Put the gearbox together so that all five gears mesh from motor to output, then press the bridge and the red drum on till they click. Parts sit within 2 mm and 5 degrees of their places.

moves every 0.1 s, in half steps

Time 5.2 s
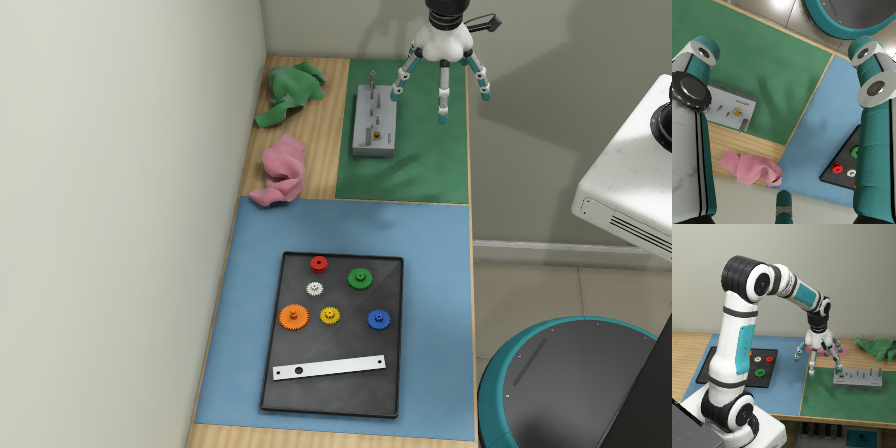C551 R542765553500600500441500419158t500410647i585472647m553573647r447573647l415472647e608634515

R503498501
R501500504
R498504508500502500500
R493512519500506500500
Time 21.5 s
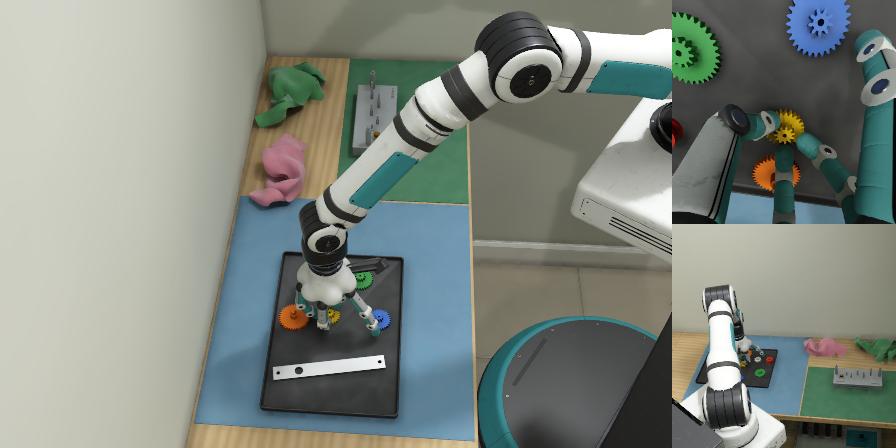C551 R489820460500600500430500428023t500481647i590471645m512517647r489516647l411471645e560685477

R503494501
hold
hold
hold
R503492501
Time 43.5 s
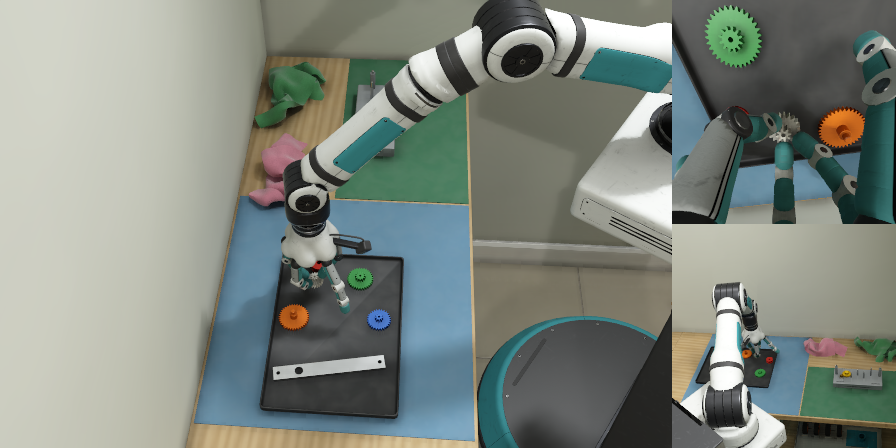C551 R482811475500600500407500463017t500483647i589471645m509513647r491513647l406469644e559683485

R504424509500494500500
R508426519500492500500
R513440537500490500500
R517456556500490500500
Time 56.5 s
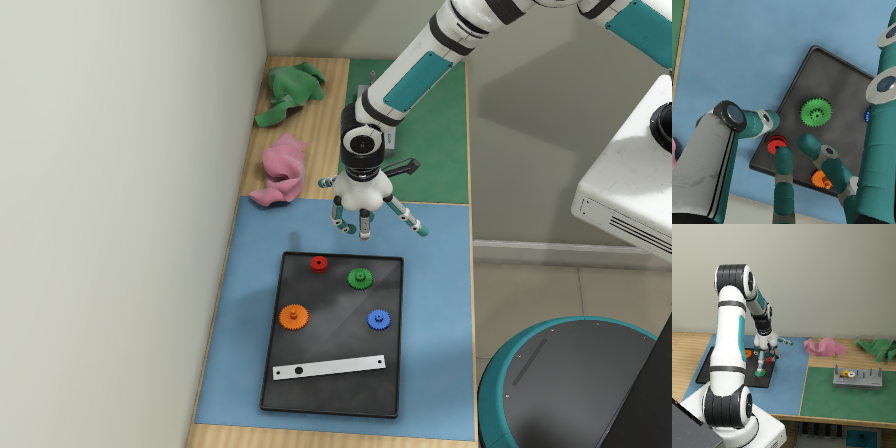C551 R505800493500600500448500415026t500479646i610464632m513517646r488517646l387463629e571659495

R496514426
R498536442500498500500
R498554461
R501558483
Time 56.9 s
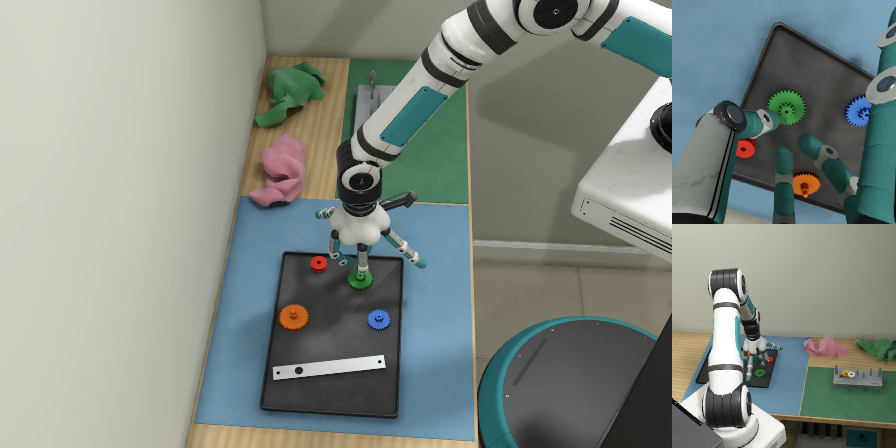C551 R504809482501600501449501414026t500479646i610464632m513517646r488517646l387463629e568665488

R502546496
R504530502498500501500
R503516501
R500506500
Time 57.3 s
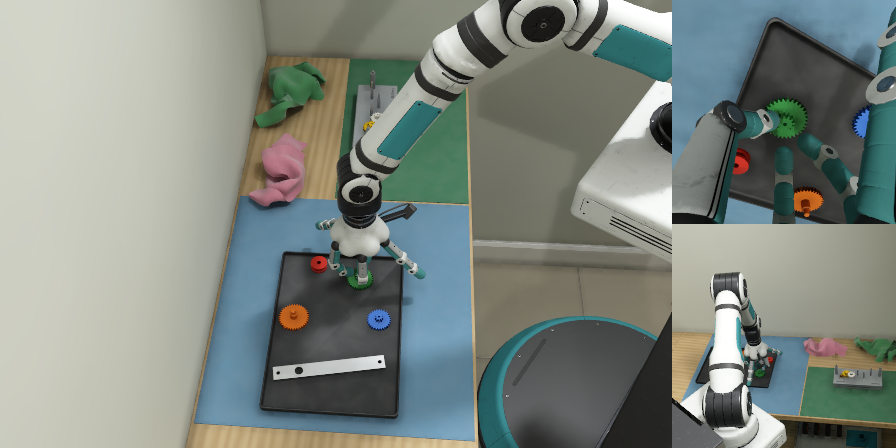C551 R504815482500600500449500414026t500479646i610464632m513517646r488517646l387463629e564670488

hold
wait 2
R503500501
R503504501
R502506499
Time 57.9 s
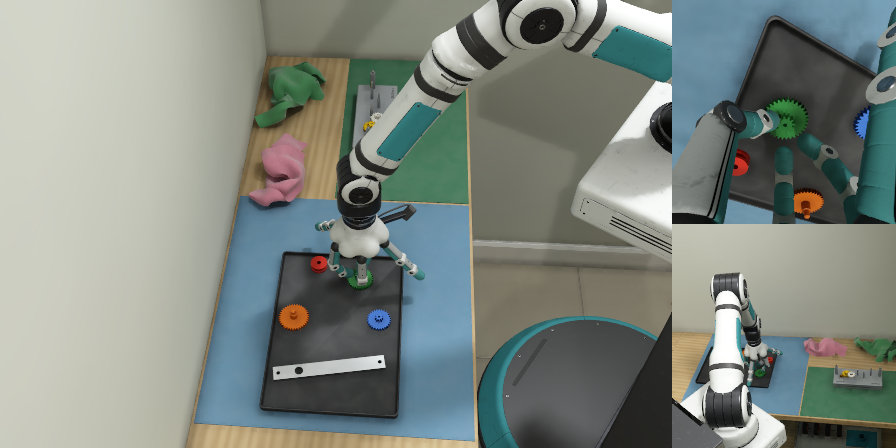C551 R503816482500600500449500414026t500479646i610464632m513517646r488517646l387463629e564671488

R503508498
R503508498
R503508501
R503508501
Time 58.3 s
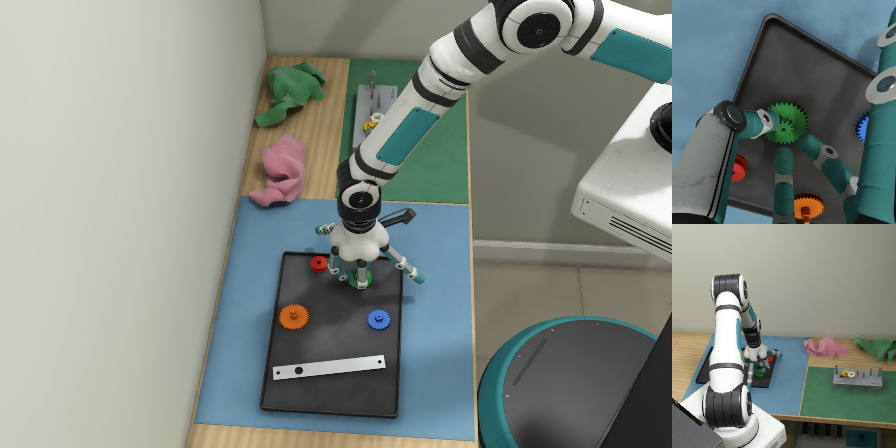C551 R503818481500600500449500414026t500479646i610464632m513517646r488517646l387463629e563673488

R503506501
R503504501
hold
R503500501
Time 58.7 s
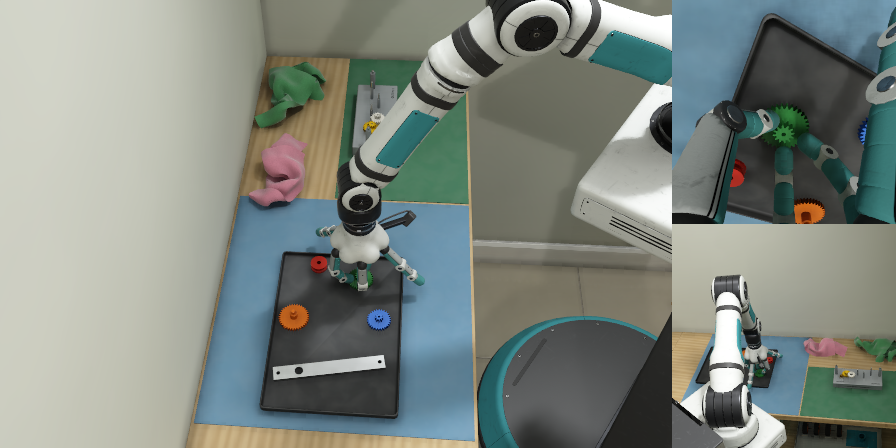C551 R504820481500600500449500414026t500479646i610464632m513517646r488517646l387463629e563674488

hold
R503500501
hold
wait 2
R502500499
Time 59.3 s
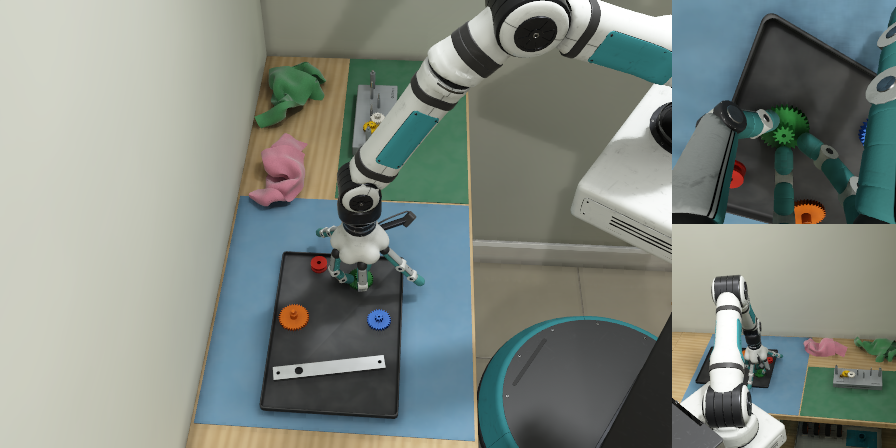C551 R504820481500600500449500414026t500479646i610464632m513517646r488517646l387463629e562674488

hold
R503500501
R503498501
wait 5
Rt500501500i503499497m499500500r501499500
Rt500504500m497497500r502497500
hold
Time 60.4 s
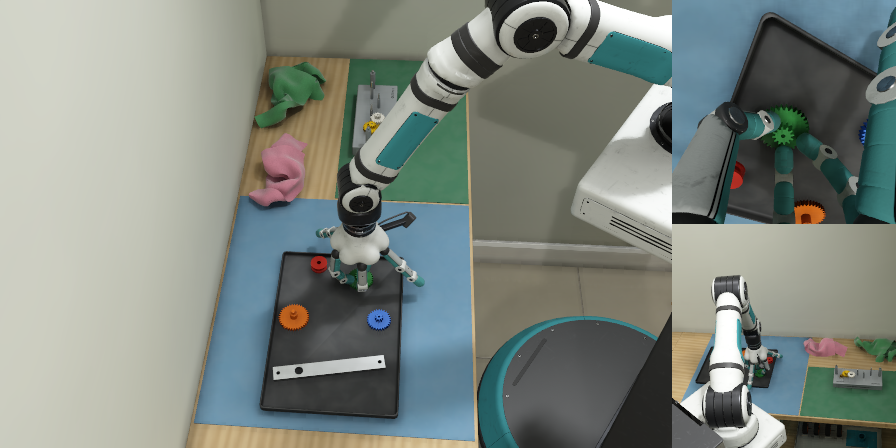C551 R504820481500600500449500414022t500481646i609465632m511516646r489516646l387463629e562674488

Rt500504500m498497500r502497500
Rt500499500m497496500r503496500
Rm499498500
R503498501t500503499m499499499r501499499l501500501
Rt500508497i501500499m498498498r502498498l503501502
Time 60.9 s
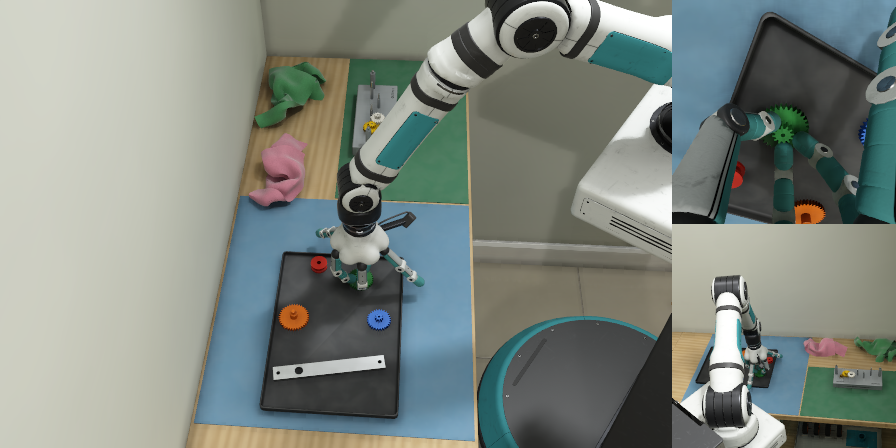C551 R503820481500600500449500414018t500481647i609465632m510513647r490513647l387463629e562674488

Rt500511495i498501502m495494495r504495495l506502505
Ri495502504r505493495l506502505
Ri494502504m494493495r506493495l506502505
Ri494501504l506502505
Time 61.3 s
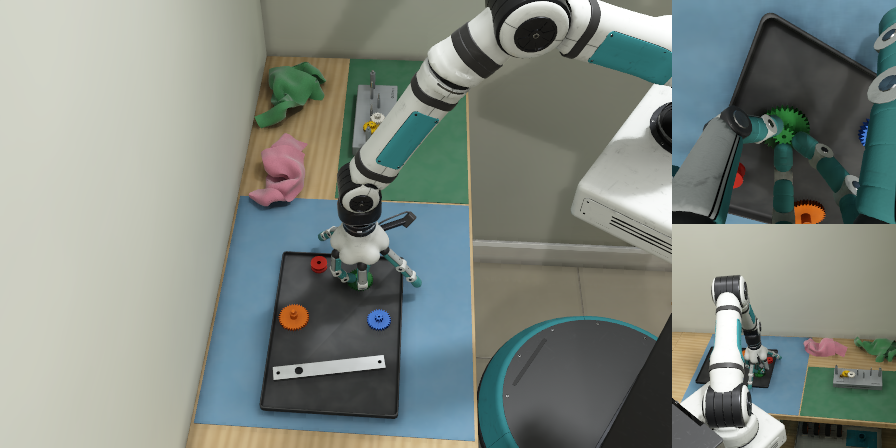C551 R504820481500600500449500414015t500485646i603467637m510512646r490513646l394465635e562674488

R503498501i494502504m494494496r506494496l506502505
Ri493502504l506502504
Rt500506497i494502504m494495497r506495497l506502504
Rt500502499i495502503m496499499r503499499
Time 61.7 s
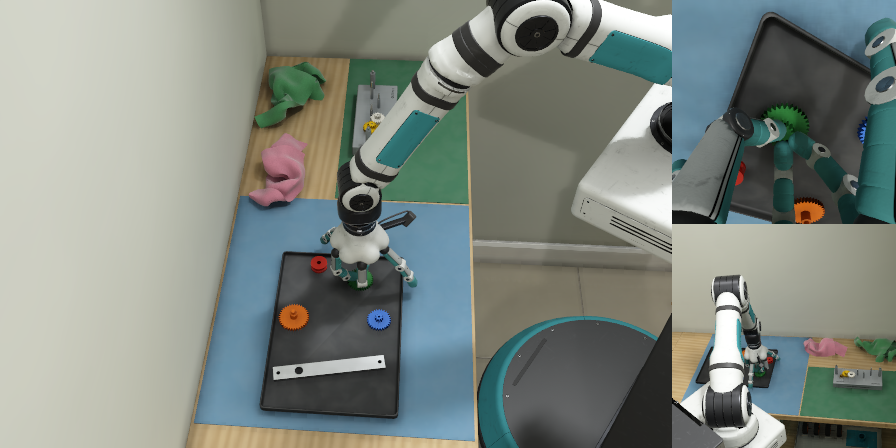C551 R503820481500600500449500414007t500489643i596469642m508510644r492509644l401468640e563674488

Rt500500501i499500501m499500500r501500500l503501502
hold
Rt500502499m498499499r501499499
hold
Rt500503498i499500500m497497498r502497498l502501501
R503498501
Ri498501501l503501502
Ri496502502l504501502
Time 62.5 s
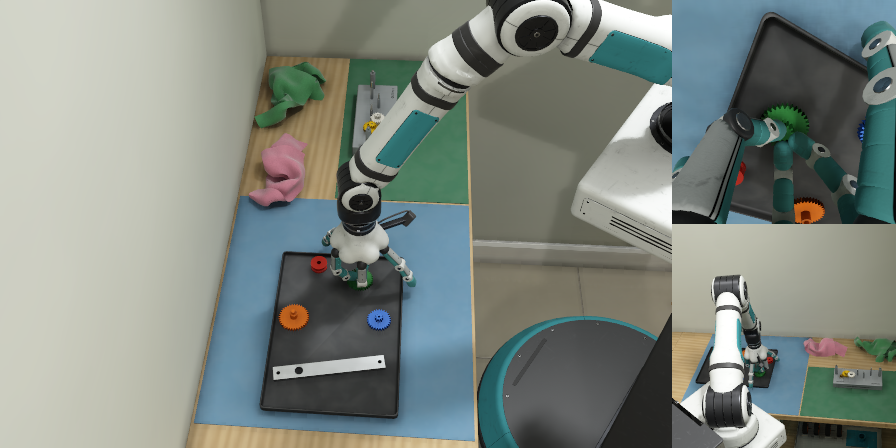C551 R503819481500600500449500414008t500489643i595469642m507510644r492510644l405469642e563674488

R503498501i495502502
Rl502501501
Rt500501499i503499499m499499499r502499499l496499498
Rt500496501i512496493m502503501r499503501l487496492
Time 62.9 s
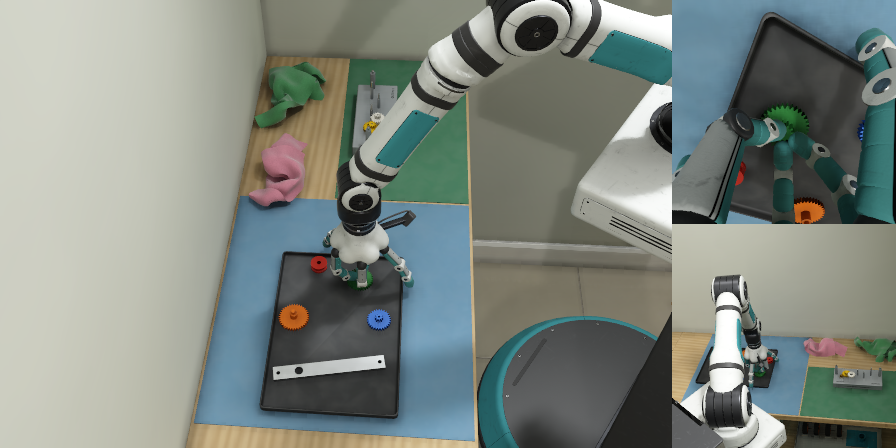C551 R503819481500600500449500414008t500489643i591471644m507510644r492510644l408470644e563674488

Rt500491503i517494489m504506502r496506502l487496492
Rt500490504i513496491m505507503r495507503l487496491
Rt500491503i512496491r496506502l490497492
Rt500497501i508498494m502503501r498503501l493498494
